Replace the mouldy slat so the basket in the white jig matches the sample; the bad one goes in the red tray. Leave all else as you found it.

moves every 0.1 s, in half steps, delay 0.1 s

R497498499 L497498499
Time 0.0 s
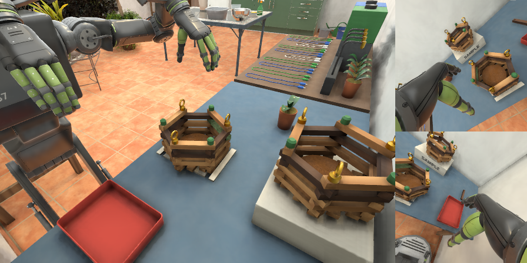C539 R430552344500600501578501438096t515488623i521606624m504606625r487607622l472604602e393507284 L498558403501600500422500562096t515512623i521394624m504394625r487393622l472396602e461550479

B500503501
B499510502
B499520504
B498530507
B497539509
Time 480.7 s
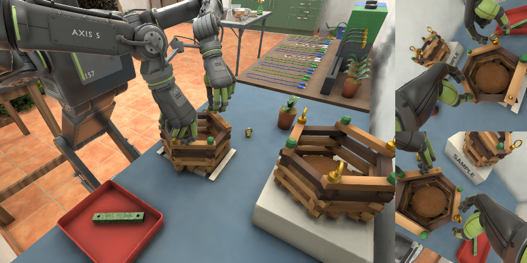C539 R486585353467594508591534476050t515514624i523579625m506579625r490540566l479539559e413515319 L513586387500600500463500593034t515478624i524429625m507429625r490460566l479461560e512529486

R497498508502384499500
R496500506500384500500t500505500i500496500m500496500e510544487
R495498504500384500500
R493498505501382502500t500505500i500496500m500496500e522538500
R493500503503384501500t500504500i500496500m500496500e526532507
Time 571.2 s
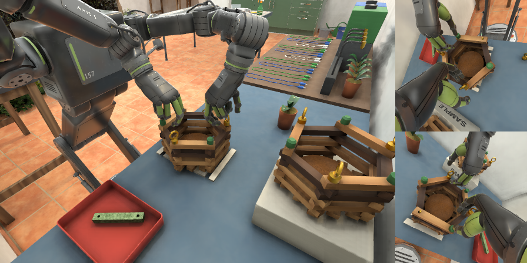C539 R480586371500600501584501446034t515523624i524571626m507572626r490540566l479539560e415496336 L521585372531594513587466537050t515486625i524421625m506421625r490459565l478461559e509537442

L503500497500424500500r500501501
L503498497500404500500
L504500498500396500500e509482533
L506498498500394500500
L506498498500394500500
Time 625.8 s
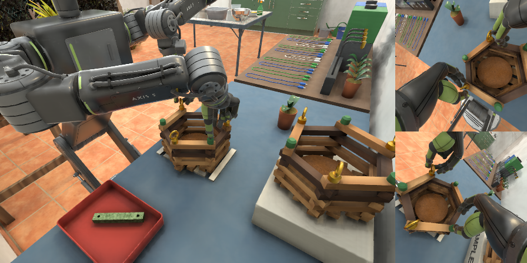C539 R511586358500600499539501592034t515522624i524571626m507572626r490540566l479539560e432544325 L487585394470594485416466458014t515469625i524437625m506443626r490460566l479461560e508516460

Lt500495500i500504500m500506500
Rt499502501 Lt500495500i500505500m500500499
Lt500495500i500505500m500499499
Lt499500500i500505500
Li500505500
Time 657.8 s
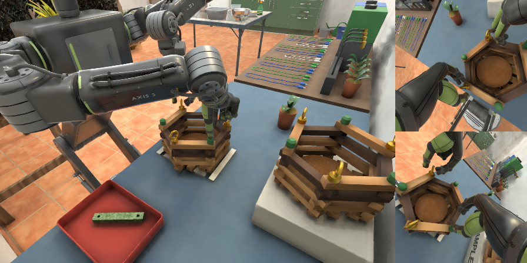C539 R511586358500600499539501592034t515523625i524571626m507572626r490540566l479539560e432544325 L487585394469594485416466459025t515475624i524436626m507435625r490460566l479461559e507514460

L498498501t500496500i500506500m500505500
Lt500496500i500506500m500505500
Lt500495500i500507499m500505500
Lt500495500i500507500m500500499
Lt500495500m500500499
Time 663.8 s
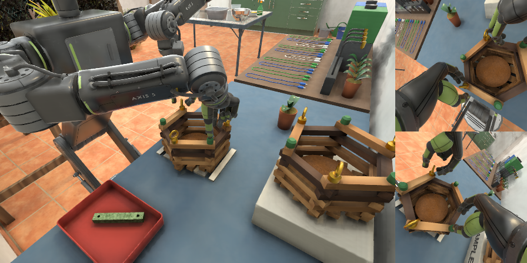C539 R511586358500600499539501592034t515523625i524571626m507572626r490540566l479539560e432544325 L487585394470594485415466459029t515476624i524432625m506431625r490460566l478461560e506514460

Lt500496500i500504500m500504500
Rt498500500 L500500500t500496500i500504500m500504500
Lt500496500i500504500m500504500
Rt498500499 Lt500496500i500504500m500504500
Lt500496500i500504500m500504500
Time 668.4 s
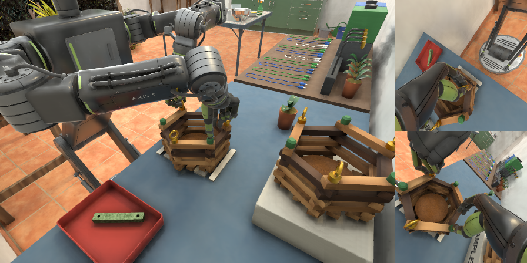C539 R511586358500600499539501592034t515523624i524571626m507572626r490540566l479539560e432544324 L487586394527594519577467555003t514462624i525446626m506442624r490457556l478458551e514535467

Lt500505500i501495500m500495500
Lt501518500i501481499m500483501r500502503l500500503
Li499479499m500486501r500502506l500501503
Li499487499m500492501r500501504l501502506
Rt498500500 Lt501504500i499497500r500500502l500501503
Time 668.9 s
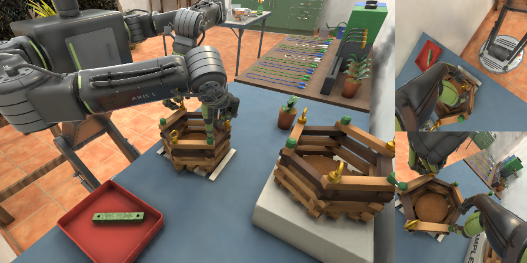C539 R511586358500600499539501592034t515522624i524571626m507572626r490540566l479539560e432544324 L487586395528594520576466555039t514479624i524425625m506426625r490459561l478460555e514534467

Lm500500501r500500502l500500503
Ll500500502
Lr500500502
Lr500500502
Lr500500502l501500501
Lr500500502
hold
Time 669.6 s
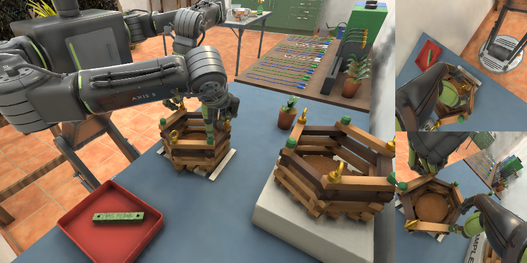C539 R511586358500600499539501592034t515522624i524571626m507572626r490540566l479539560e432544324 L487586394528594520576466555039t515481624i524426625m507426626r490459565l479460559e514534467

Lr500501501l500501501
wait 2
R497492497502500499500 L500480500
R491474493502508499500 L501460502500498500500
R474466472502536499500 L510454515499490503500
R452472450499564498500t501500500e408470432 L522460532495478504500
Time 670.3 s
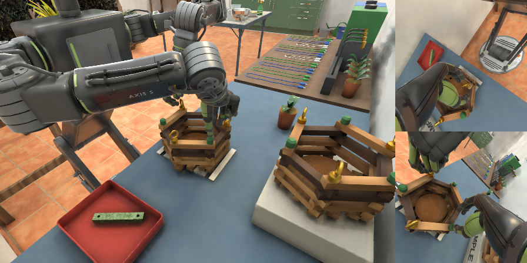C539 R510582355499600500550501587034t514522624i524571626m507572626r490540566l479539560e427542320 L489579396526594520575467557039t515480624i524426625m507426626r490460566l479461560e514532469

R441478440499576498500e393462433 L540474555492458507500
R441478440502578499500 L558488574489444511500
R446480440502578499500 L571494584487438510500e478518627
R448482441500578500500 L574494587486436508500e466520628
R446482440501578502500 L572492587485436506500e456522619
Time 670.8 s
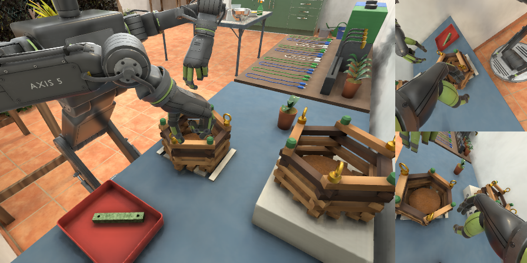C539 R494577338501600500595500530034t515522624i524571626m507572626r490540566l479539560e399531307 L504576415508598518538480590039t515480624i524426625m507426626r490460566l479461560e509536501

R445482438500578500500 L569490586484436504500
R445482438500576500500 L569488584484436502500
R449482443500570500500 L566488583485438500500
R464486459499552503500 L559490576487442499500
R479492474499532503500 L550492564488450498500
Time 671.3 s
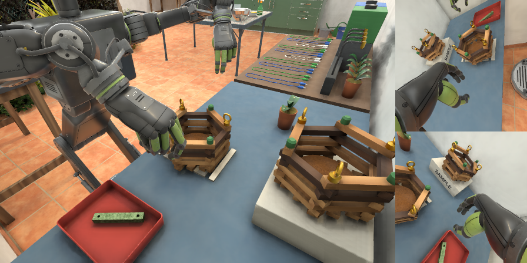C539 R481572323501600500594499467034t515522624i524571626m507572626r490540566l479539560e385526305 L522573438499600504480496598039t515480624i524426625m507426626r490460566l479461560e493543528

R491498489 L536494546492466497500
R497498497500504500500 L521496526497480497500
L509496511
hold
L496498500
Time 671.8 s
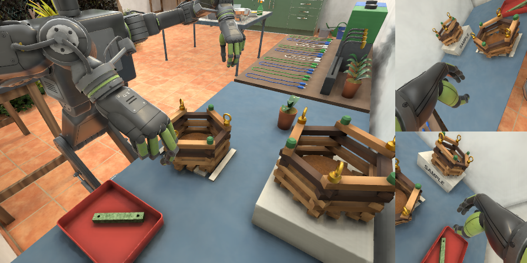C539 R480572321500600500592500461034t515522624i524571626m507572626r490540566l479539560e384525305 L528572445500600500463500593039t515480624i524426625m507426626r490460566l479461560e488545532

hold
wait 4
L497496499
hold
hold
hold
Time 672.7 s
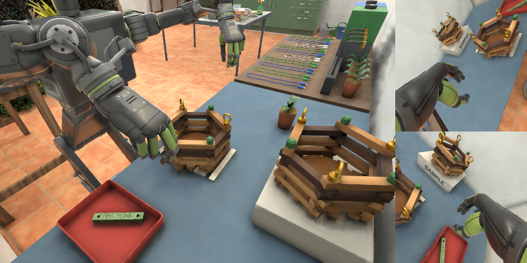C539 R480572321500600500592500461034t515522624i524571626m507572626r490540566l479539560e385525305 L528572445500600500463500593039t515480624i524426625m507426626r490460566l479461560e488545532

hold
hold
hold
hold
hold
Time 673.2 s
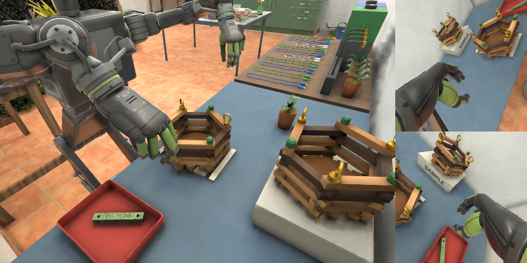C539 R480572321500600500592500461034t515522624i524571626m507572626r490540566l479539560e385525305 L528572445500600500463500593039t515480624i524426625m507426626r490460566l479461560e488545532

hold
hold
hold
hold
hold
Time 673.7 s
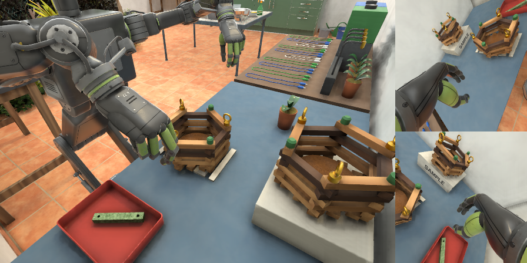C539 R480572321500600500592500461034t515522624i524571626m507572626r490540566l479539560e385525305 L528572445500600500463500593039t515480624i524426625m507426626r490460566l479461560e488545532

done
